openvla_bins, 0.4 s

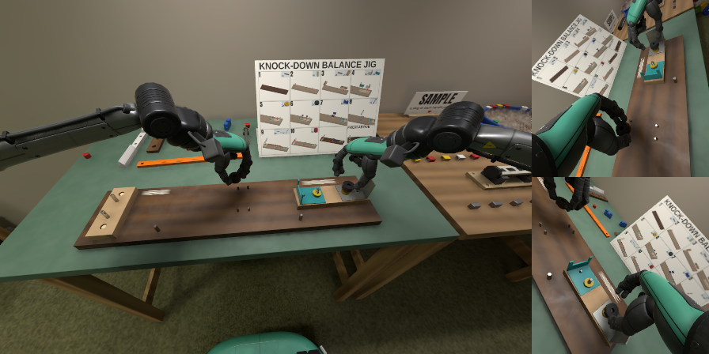R 208 1 478, -2 69 73, -53 -62 58, 42, tips 15 19 125, 24 75 126, 6 75 126, -10 40 66, -21 39 59. L -74 -3 458, -2 70 71, -71 50 -50, 23, tips 16 -27 125, 24 -64 125, 7 -66 126, -10 -41 61, -21 -40 56. Base. Head -5 38. Camera 435, 1 -70 -72

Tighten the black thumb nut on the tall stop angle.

130 139 131 128 122 121 101 128 129 128 128 127 128 128 128 128 128 128 128 128 128 128 128 128 128 128 128 128 21 128 128 128 128 128 128 128 128 128 128 128 128 128 128 128 128 128 128 128 128
